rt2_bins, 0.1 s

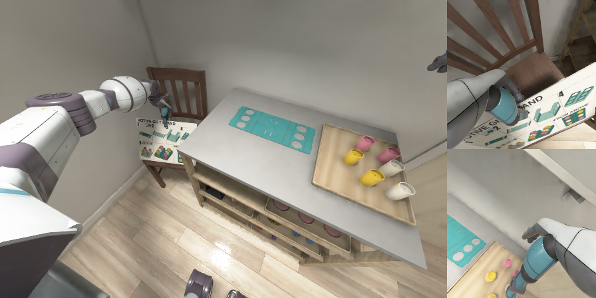R 722 -340 1208, 0 0 -100, 100 0 0, 119, tips 21 -13 152, 30 130 154, 6 130 155. L 752 655 700, -47 -14 -87, -84 -23 49, 0, tips 22 -43 154, 31 -60 153, 6 -62 152. Base. Head 22 52. Camera 205 26 1376, 57 23 -79, 38 -93 0

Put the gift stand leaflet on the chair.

0 128 128 128 128 128 128 0 128 128 128 128 128 128 128 128 128 127 128 131 128 128 128 255 128 128 128 128 128 128 128 128 128 128 128 128 128 128
